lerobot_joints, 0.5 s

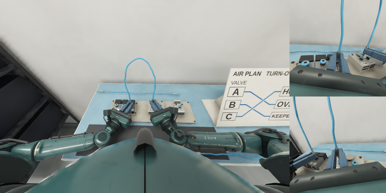R joints 38 42 -90 124 -51 -61 -84, 428 -44 93, 91 41 -6, 41 -91 0, 10. L joints 29 49 -82 121 119 50 102, 431 82 73, 90 -44 -4, -44 -90 -1, 10. Torso joints 421. Base. Head 0 48. Camera 107 1 497, 67 0 -74, 0 -100 0
{"right_j1.pos": 38.5, "right_j2.pos": 42.3, "right_j3.pos": -90.5, "right_j4.pos": 123.9, "right_j5.pos": -51.5, "right_j6.pos": -61.0, "right_j7.pos": -83.9, "right_grip.pos": 9, "left_j1.pos": 29.1, "left_j2.pos": 49.1, "left_j3.pos": -81.8, "left_j4.pos": 121.5, "left_j5.pos": 119.2, "left_j6.pos": 49.7, "left_j7.pos": 102.4, "left_grip.pos": 9, "t1.pos": 420.6, "forward.pos": 0.0, "left.pos": 0.0, "turn_left.pos": 0.0, "pan.pos": 0.1, "tilt.pos": 48.0}

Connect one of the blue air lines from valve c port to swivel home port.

{"right_j1.pos": 38.5, "right_j2.pos": 42.3, "right_j3.pos": -90.5, "right_j4.pos": 124.0, "right_j5.pos": -51.4, "right_j6.pos": -60.9, "right_j7.pos": -83.9, "right_grip.pos": 0, "left_j1.pos": 29.3, "left_j2.pos": 49.2, "left_j3.pos": -82.0, "left_j4.pos": 121.8, "left_j5.pos": 120.8, "left_j6.pos": 49.3, "left_j7.pos": 101.6, "left_grip.pos": 0, "t1.pos": 420.3, "forward.pos": 0.0, "left.pos": 0.1, "turn_left.pos": 0.0, "pan.pos": 0.1, "tilt.pos": 48.0}
